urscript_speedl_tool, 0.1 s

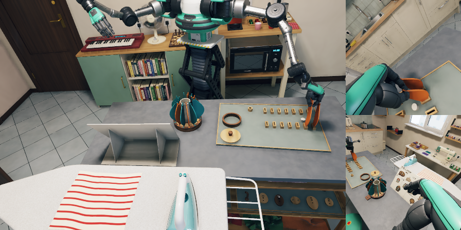R -402 425 1311, 41 90 11, 28 -1 -96, 96, tips 15 -12 123, 21 106 124, 4 106 125, -13 107 122, -28 104 102. L 609 815 958, 0 100 0, -98 0 20, 0, tips 15 -41 124, 16 -55 125, 7 -44 69, -10 -40 61, -21 -39 55. Base. Camera 1764, -8 63 77, 99 13 0

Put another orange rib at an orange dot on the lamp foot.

speedl(in_tool([0.000, 0.000, 0.000, 0.00, 0.00, 0.00]), a=5) # right
rq_move(0) # right
set_thumb([0.000, 0.000, 0.000]) # right
set_index([0.000, 0.000, 0.000]) # right
set_middle([0.000, 0.000, 0.000]) # right
set_ring([0.000, 0.000, 0.000]) # right
set_little([0.000, 0.000, 0.000]) # right
speedl(in_tool([-0.002, -0.014, -0.053, 0.00, 0.00, 0.00]), a=5) # left
rq_move(255) # left
set_thumb([0.000, 0.000, 0.000]) # left
set_index([0.000, 0.000, 0.000]) # left
set_middle([0.000, 0.000, 0.000]) # left
set_ring([0.001, -0.004, -0.011]) # left
set_little([0.000, 0.000, 0.000]) # left
set_base([0.000, 0.000, 0.00])
